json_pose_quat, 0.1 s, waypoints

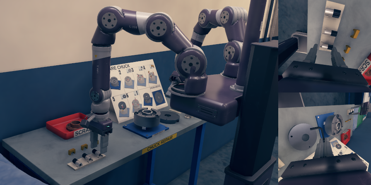R 388 -161 144, -2 70 -71, -1 71 71, 5. L 316 370 45, 0 0 -100, 100 3 0, 47. Base. Camera -486 1050 616, 64 -71 -30, -73 -68 7
{"right": {"position": [0.388, -0.161, 0.144], "rotation": [0.005, 0.010, -0.924, -0.381], "gripper": 0.005}, "left": {"position": [0.316, 0.370, 0.045], "rotation": [0.002, 0.697, 0.717, 0.000], "gripper": 0.047}, "base": [0.000, 0.000, 0.000]}

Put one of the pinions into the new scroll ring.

{"right": {"position": [0.389, -0.162, 0.144], "rotation": [0.003, 0.010, -0.925, -0.380], "gripper": 0.000}, "left": {"position": [0.317, 0.372, 0.043], "rotation": [0.000, 0.697, 0.717, 0.002]}}
